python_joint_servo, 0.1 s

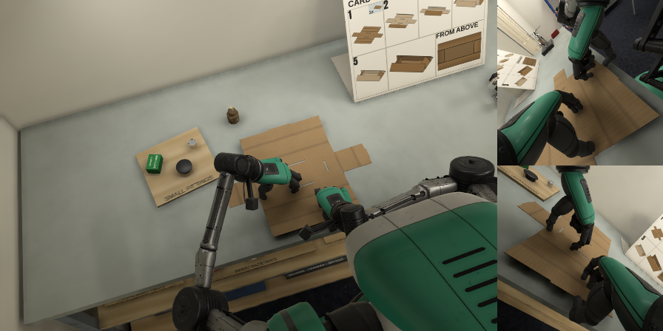R joints 59 28 -76 132 19 -112 89, 369 -13 12, 3 -1 -100, 99 -14 3, 20, tips 16 22 107, 17 70 108, 6 44 74, -10 40 66, -21 39 60. L joints 54 32 -43 94 83 -86 -53, 478 67 16, 1 0 -100, 13 99 0, 65, tips 15 -6 124, 23 -85 125, 6 -85 125, -10 -41 65, -21 -39 59. Torso joints 230. Base. Camera -3 251 1082, 48 -12 -87, -39 -91 -10
right.servo_j([1.025, 0.481, -1.331, 2.303, 0.324, -1.952, 1.549])
right.gripper.move(0.020)
right.move_thumb(0.016, 0.022, 0.107)
right.move_index(0.017, 0.070, 0.108)
right.move_middle(0.006, 0.044, 0.074)
right.move_ring(-0.010, 0.040, 0.066)
right.move_little(-0.021, 0.039, 0.060)
left.servo_j([0.940, 0.554, -0.749, 1.646, 1.448, -1.504, -0.923])
left.gripper.move(0.065)
left.move_thumb(0.015, -0.006, 0.124)
left.move_index(0.023, -0.085, 0.125)
left.move_middle(0.006, -0.085, 0.125)
left.move_ring(-0.010, -0.041, 0.065)
left.move_little(-0.021, -0.039, 0.059)
torso.move(0.230)
base.move(0.000, 0.000, 0.000)

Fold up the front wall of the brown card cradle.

right.servo_j([1.035, 0.475, -1.248, 2.270, 0.426, -1.949, 1.505])
right.gripper.move(0.005)
right.move_thumb(0.017, 0.028, 0.104)
right.move_index(0.017, 0.069, 0.107)
right.move_middle(0.006, 0.044, 0.075)
right.move_ring(-0.010, 0.040, 0.067)
left.servo_j([0.919, 0.552, -0.763, 1.622, 1.437, -1.490, -0.954])
left.gripper.move(0.063)
left.move_thumb(0.015, -0.008, 0.125)
left.move_index(0.024, -0.086, 0.126)
torso.move(0.229)
